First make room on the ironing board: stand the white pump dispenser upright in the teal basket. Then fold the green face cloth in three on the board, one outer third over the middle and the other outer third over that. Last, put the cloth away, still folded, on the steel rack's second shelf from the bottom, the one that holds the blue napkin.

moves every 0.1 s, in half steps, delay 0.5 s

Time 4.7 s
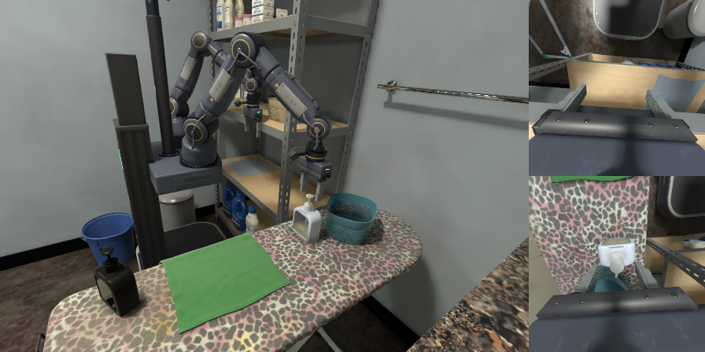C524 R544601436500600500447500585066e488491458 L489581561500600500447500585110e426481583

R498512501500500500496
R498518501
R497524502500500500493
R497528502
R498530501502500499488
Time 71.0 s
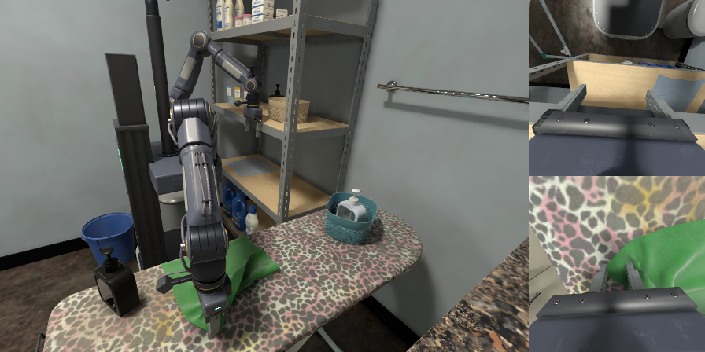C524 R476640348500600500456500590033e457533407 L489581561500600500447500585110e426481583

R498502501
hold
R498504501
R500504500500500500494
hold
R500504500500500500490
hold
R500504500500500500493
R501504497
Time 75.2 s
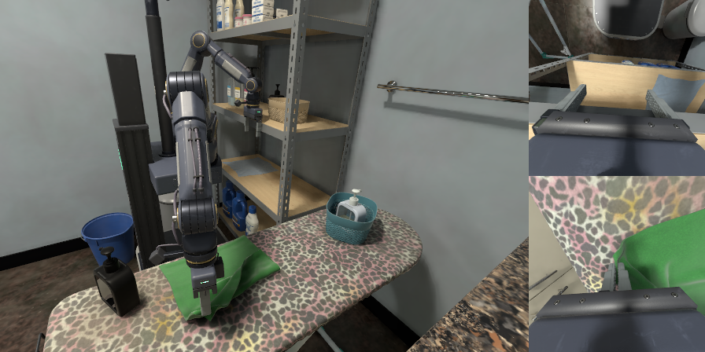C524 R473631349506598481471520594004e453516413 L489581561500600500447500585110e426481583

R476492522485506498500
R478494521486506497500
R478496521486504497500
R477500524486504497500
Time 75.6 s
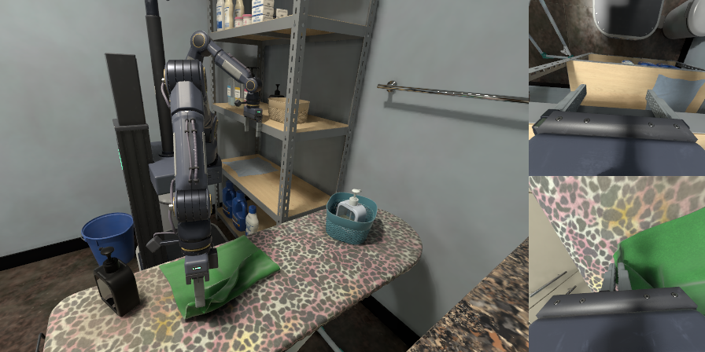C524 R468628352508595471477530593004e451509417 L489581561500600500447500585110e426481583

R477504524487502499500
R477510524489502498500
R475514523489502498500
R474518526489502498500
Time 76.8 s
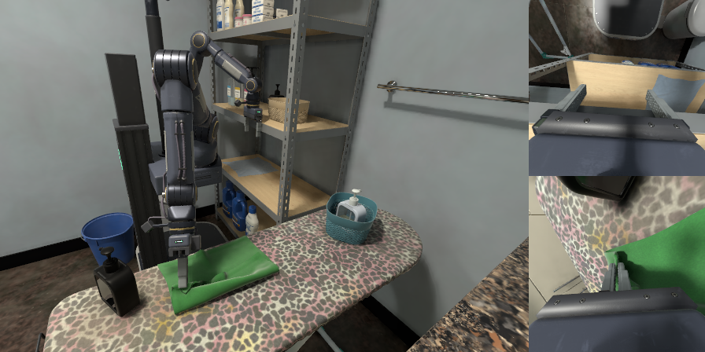C524 R455633366510584447486554583004e446507418 L489581561500600500447500585110e426481583

hold
R501490494
R504484491e514490507
R507478486e521486510
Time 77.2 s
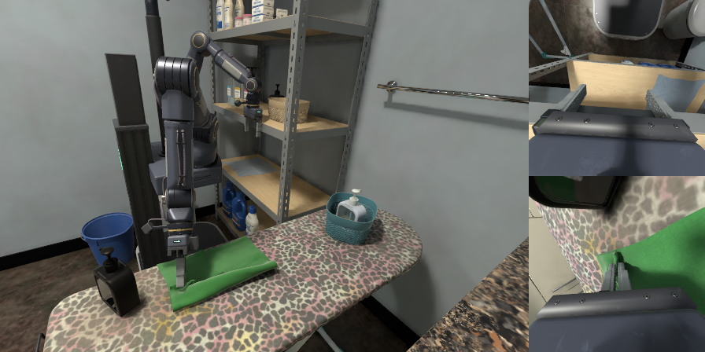C524 R452637370510582444486557581004e447511415 L489581561500600500447500585110e426481583

R511476484e524484511
R509476480e519486511
R510482482e517492508
R507490481
R507494481
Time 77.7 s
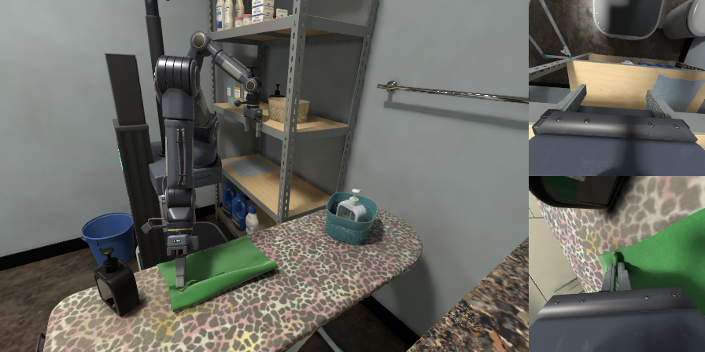C524 R452635369510582444486557581004e448510416 L489581561500600500447500585110e426481583

R508498483
R508498483e516506499
R506500487e515506498
R502500492
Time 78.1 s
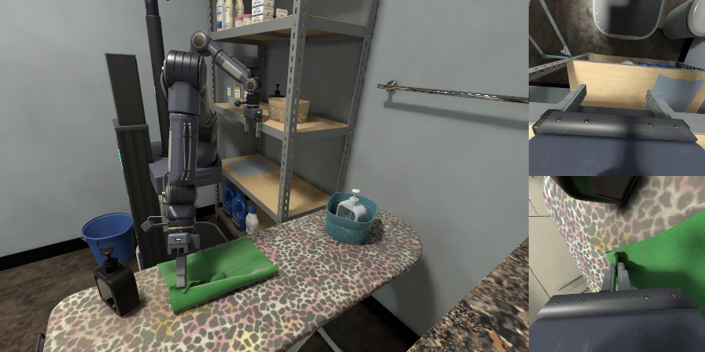C524 R454631365510582444486557581004e452507418 L489581561500600500447500585110e426481583

R496502498
R492508503
R491516508e512514492
R490520514e516518492
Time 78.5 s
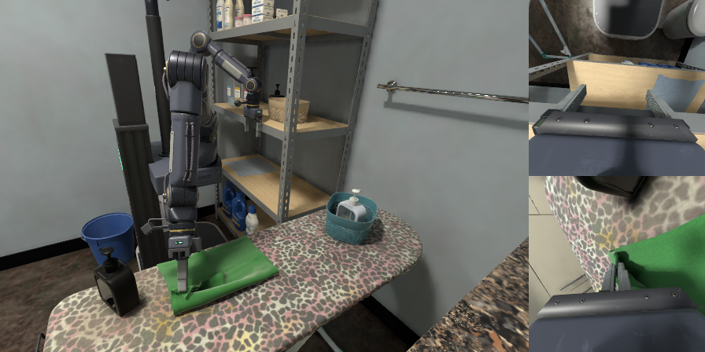C524 R456631361510582444486557581004e454508418 L489581561500600500447500585110e426481583

R489518516
R488512515
R491506508
hold
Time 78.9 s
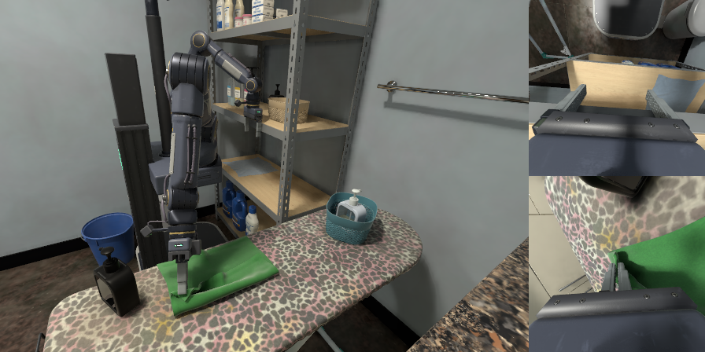C524 R456632360510582444486557581004e455510417 L489581561500600500447500585110e426481583

R498500501
hold
hold
hold
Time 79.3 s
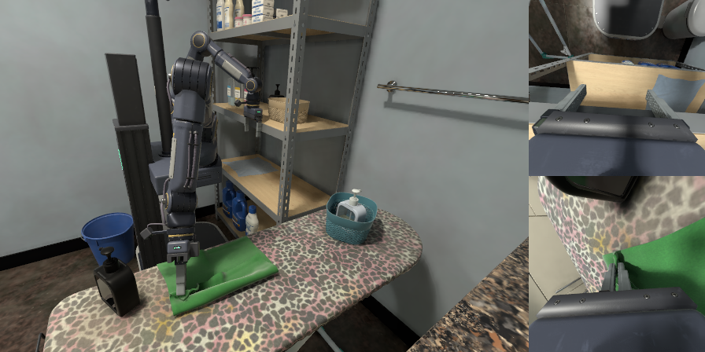C524 R454635363510582444486557581004e456512416 L489581561500600500447500585110e426481583

R498496501498500501514
R500494500498500501522
R500492500
R500490500499500498528
R498484504
R498476508500500500507e506480513
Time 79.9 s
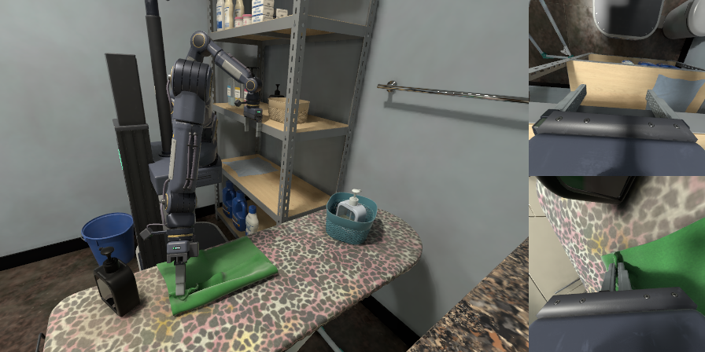C524 R454636363510582444486557581004e456512416 L489581561500600500447500585110e426481583

R498466515e512472523
R498458523e514464529
R497454533e510460534
R500456538e506458536
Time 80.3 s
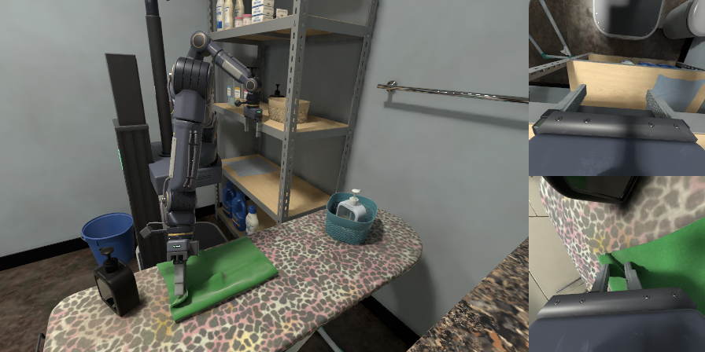C524 R454635363510582444486557581032e456511416 L489581561500600500447500585110e426481583

R501472528e503474524
R499490510e501492509
hold
hold
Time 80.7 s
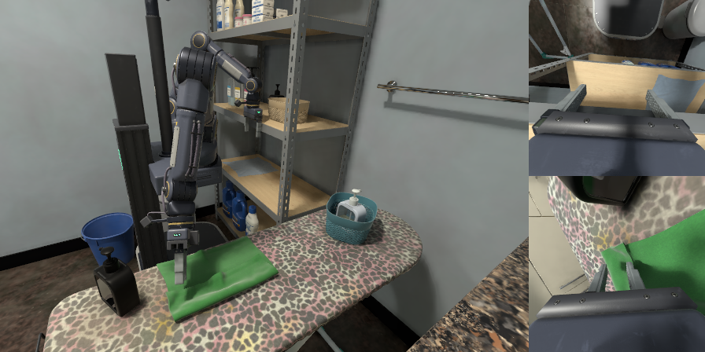C524 R454626368510582444486557581034e459503423 L489581561500600500447500585110e426481583

hold
R508498512504502500500
R515498524510502501500
R523498535517504501500
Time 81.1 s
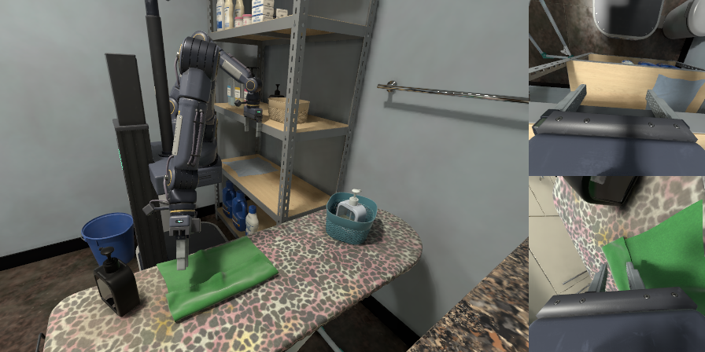C524 R454623371510582444486557581034e459500426 L489581561500600500447500585110e426481583

R528498544521506503500
R534500554524506504500
R539502561525506503500
R538502563527506502500
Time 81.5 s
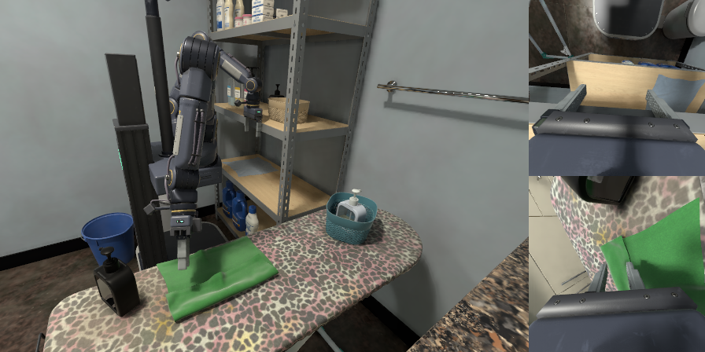C524 R455623373510583445487555582034e459500426 L489581561500600500447500585110e426481583

R540500562528508503500
R539500561527508502500
R542504561524508501500
R537508557520510502500
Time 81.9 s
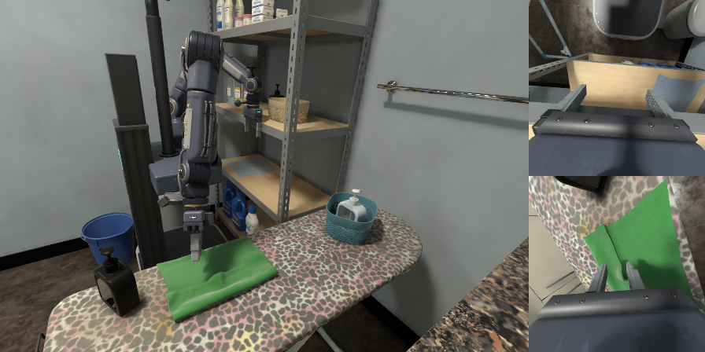C524 R461623382506591458489542590034e461496431 L489581561500600500447500585110e426481583

R538510556516512499500
R538512556513512499500
R537512555513512499500
R539516558513512499500
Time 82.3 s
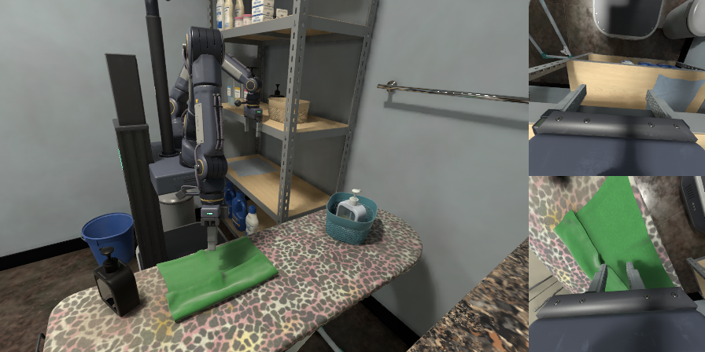C524 R470624396502597476494524597034e461492434 L489581561500600500447500585110e426481583

R538520556513512499500
R536522553512512500500
R532520546512512500500
R526516538509508499500
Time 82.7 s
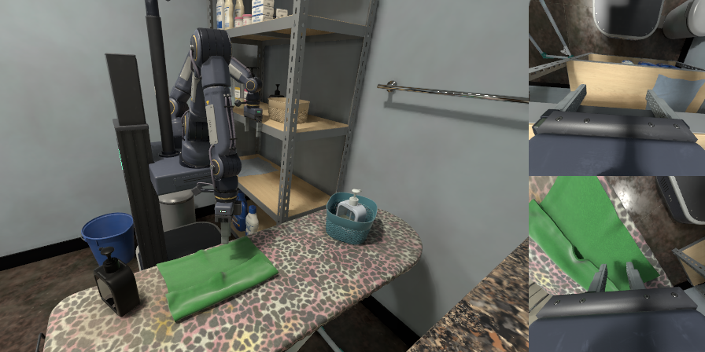C524 R478626407501599487502513599034e465493436 L489581561500600500447500585110e426481583

R518512529506506498500
R510506515
hold
hold
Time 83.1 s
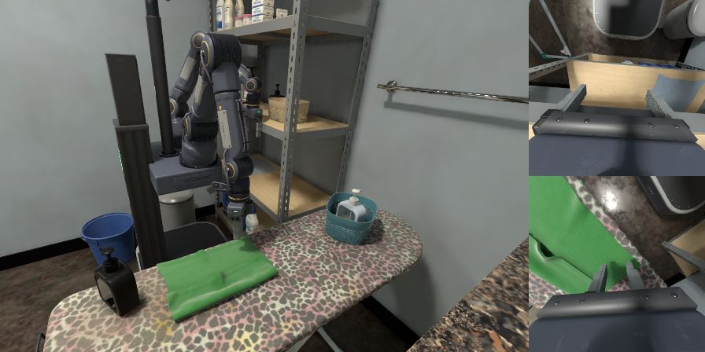C524 R486630418500600496510504599034e471495436 L489581561500600500447500585110e426481583

hold
R499500503
R500504504
R502508506
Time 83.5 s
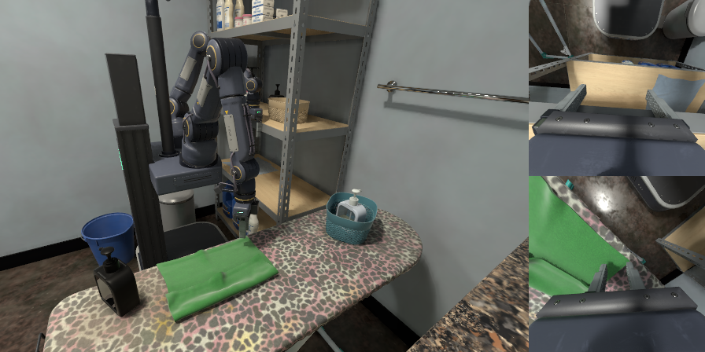C524 R489633423500600500514500599034e475497435 L489581561500600500447500585110e426481583

R503508505
R503508505
R502508503
R498510501502500499500
R497510499
R499510498
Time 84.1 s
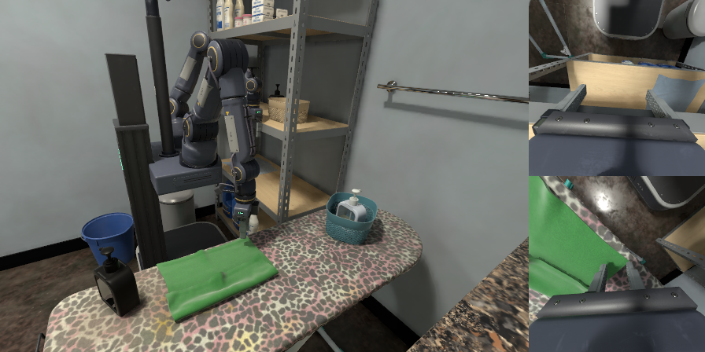C524 R490634424500600500514500599034e476499435 L489581561500600500447500585110e426481583

R500510500
R498510501
R498508501
R500508500
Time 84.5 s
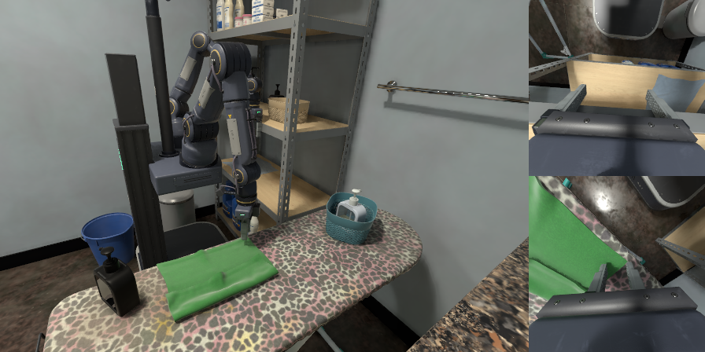C524 R490636425501600501514499599034e477501433 L489581561500600500447500585110e426481583

R500506500
R498506501
R498504501
R499504503
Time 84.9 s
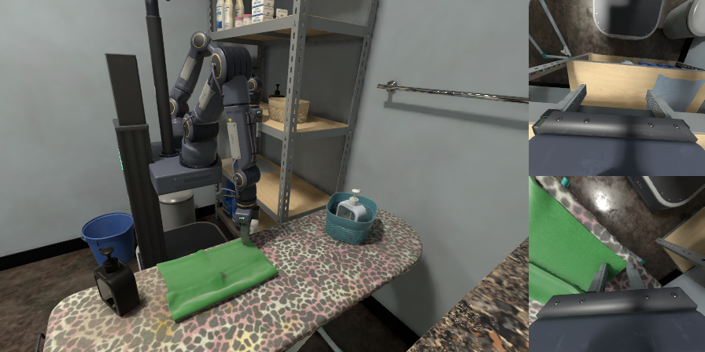C524 R490638424501600501514499599034e478502433 L489581561500600500447500585110e426481583

R499504503
R498506501500500500497
R498498501500500500509
hold
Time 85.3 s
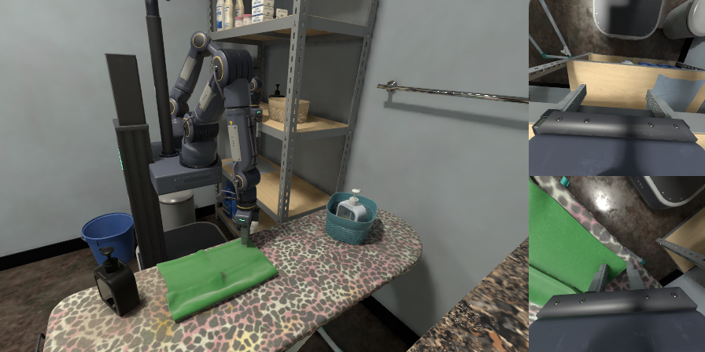C524 R490640424501600501514499599034e479504432 L489581561500600500447500585110e426481583

hold
hold
hold
hold
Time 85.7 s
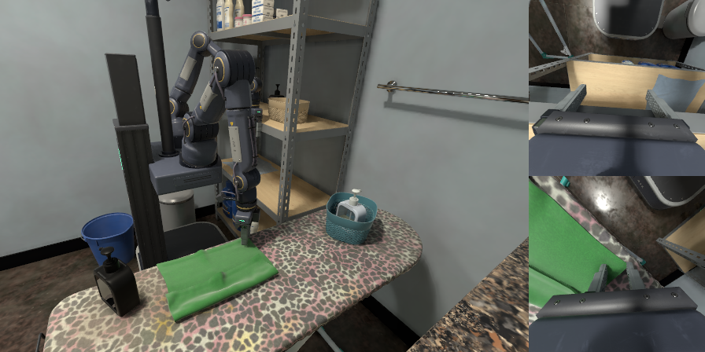C524 R491641424501600500514500599035e480504432 L489581561500600500447500585110e426481583

hold
R497502502
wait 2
R498502501501500502493
hold
R497502499
R498504501
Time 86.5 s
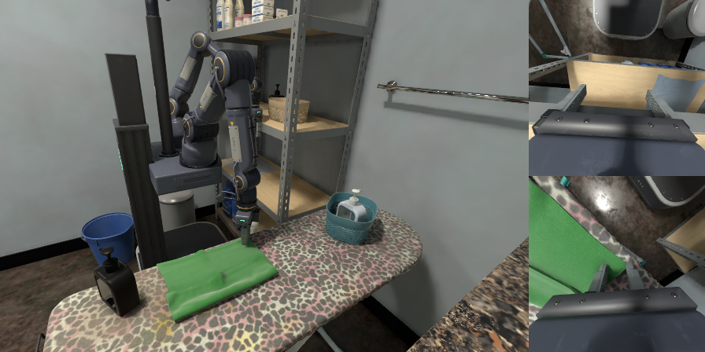C524 R491641424501600500514500599034e480504432 L489581561500600500447500585110e426481583

R498504501502500499496
R498502501
hold
R498502501500500500500
R498504501500500500494
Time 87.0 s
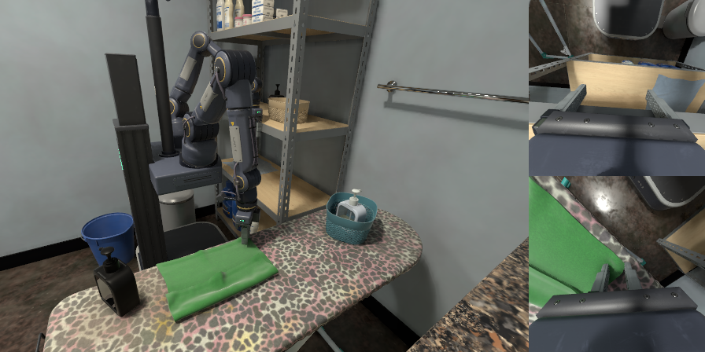C524 R491641424500600500514500599027e480504432 L489581561500600500447500585110e426481583

hold
R498502501
hold
R498502501502500499495
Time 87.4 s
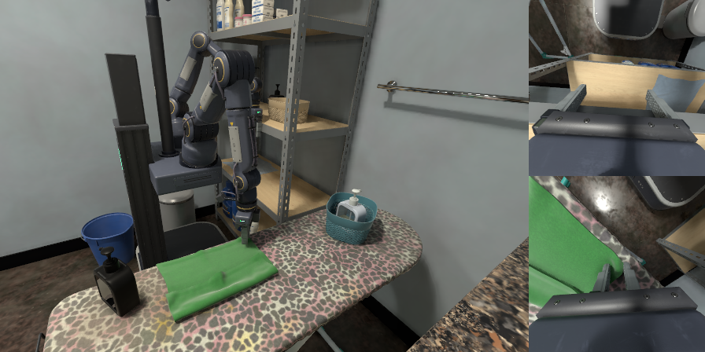C524 R491641424500600500514500599024e480504432 L489581561500600500447500585110e426481583

hold
R498504501
R498504501500500500500
R498502501500500500495
hold
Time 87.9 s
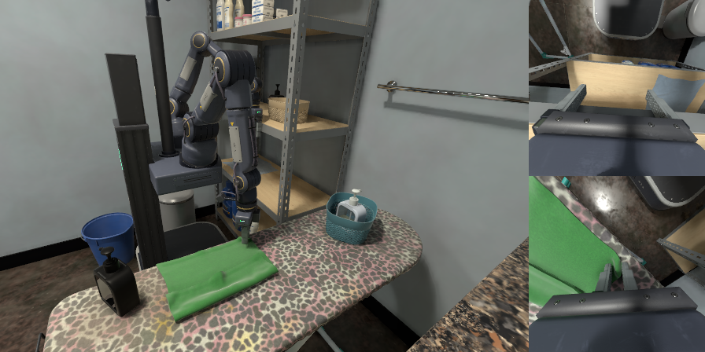C524 R491641424500600500514500599018e480504432 L489581561500600500447500585110e426481583

hold
R498504501
R498502501500500500497
hold
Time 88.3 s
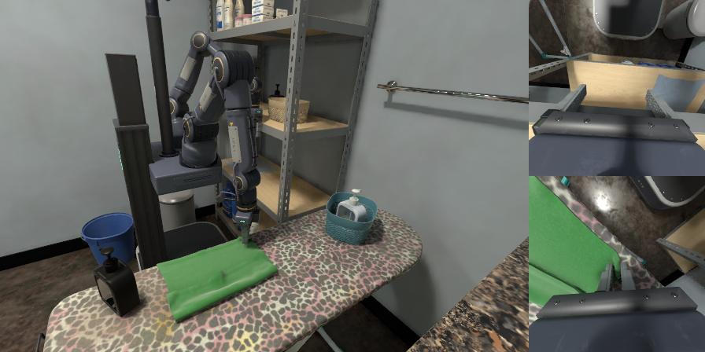C524 R491641424500600500514500599008e480504432 L489581561500600500447500585110e426481583

R497504502
hold
hold
R498502501502500499490
hold
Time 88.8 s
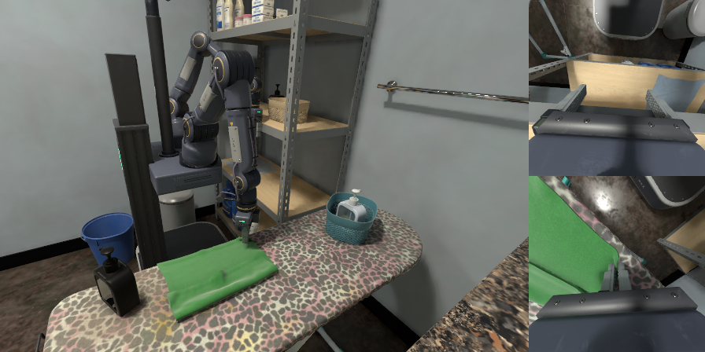C524 R490641423500600500514500599005e480504432 L489581561500600500447500585110e426481583

hold
R497504502
hold
hold
hold
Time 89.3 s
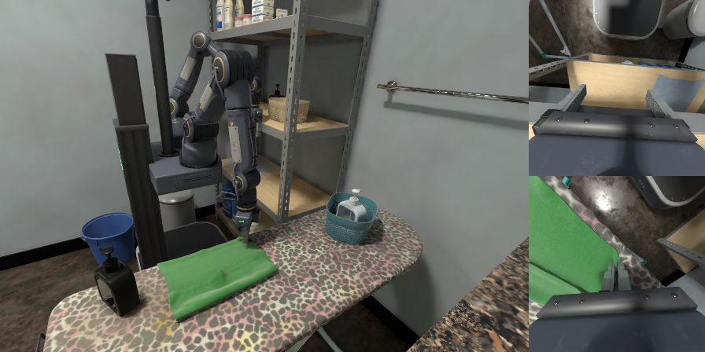C524 R490641423501600500514500599005e480504432 L489581561500600500447500585110e426481583

R497492499503498501500
R498486497506494501500
R500476493506488501500
R503470493507484500500
R505464490509482499500
R506466487509482499500
R506470484509482499500
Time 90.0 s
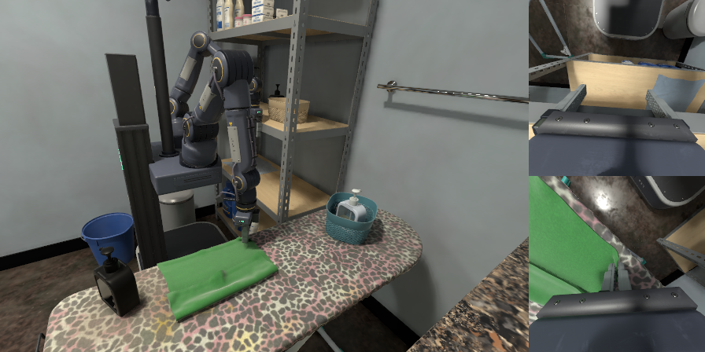C524 R490640423501600501514499599005e479504431 L489581561500600500447500585110e426481583

R507476486509482499500
R508478483510480501500
R507480481510478501500
R509482480512478500500
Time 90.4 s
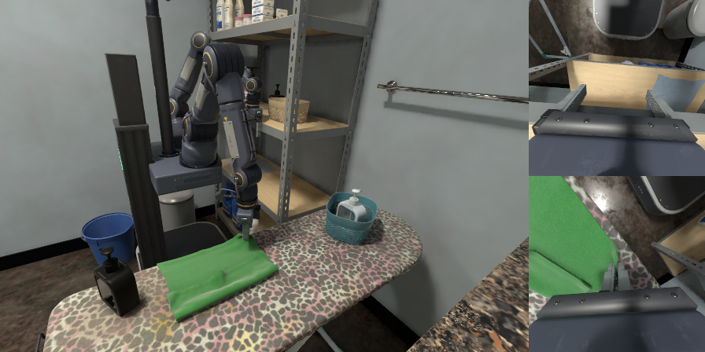C524 R491635422500600506504494600004e472501431 L489581561500600500447500585110e426481583

R509484477513478501500
R512484471511476502500
R516486469511474502500
R516488469512474504500
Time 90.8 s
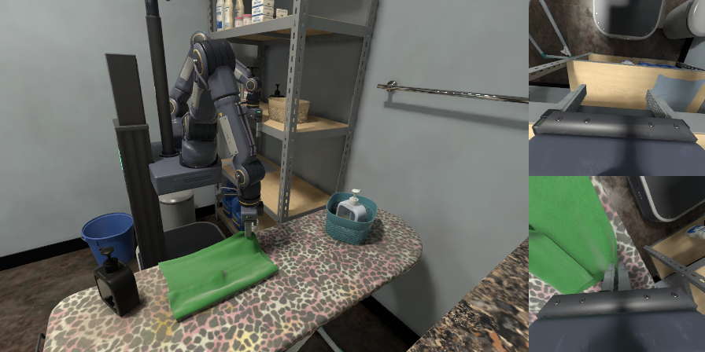C524 R493629418498599512490488599004e467499430 L489581561500600500447500585110e426481583

R514490470512476504500
R513494473512476504500
R513498473510476505500
R514504474510476505500
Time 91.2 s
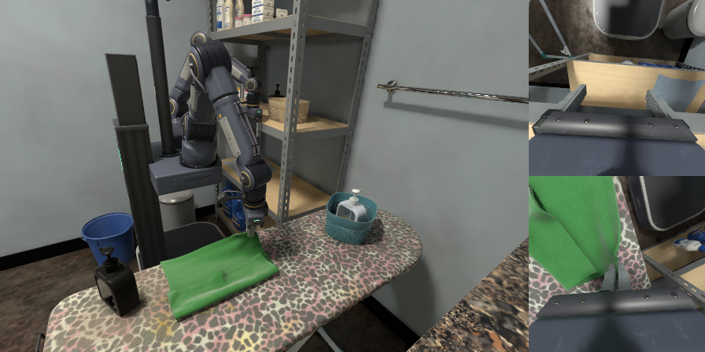C524 R495626413495598520475479595004e465501427 L489581561500600500447500585110e426481583

R515506476512478507500
R515508476512478507500
R514510474512478507500
R513510475510478508500
